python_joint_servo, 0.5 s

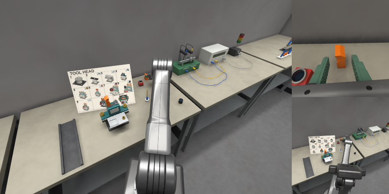R joints -2 78 33 67 37 95, 913 131 67, 64 59 -50, 67 -74 0, 44. Torso joints 539. Base. Camera -85 11 736, 72 10 -68, 14 -99 0
arm.servo_j([-0.037, 1.357, 0.573, 1.177, 0.653, 1.655])
arm.gripper.move(0.044)
torso.move(0.539)
base.move(0.000, 0.000, 0.000)

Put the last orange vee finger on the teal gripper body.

arm.servo_j([-0.071, 1.478, 0.415, 1.121, 0.633, 1.731])
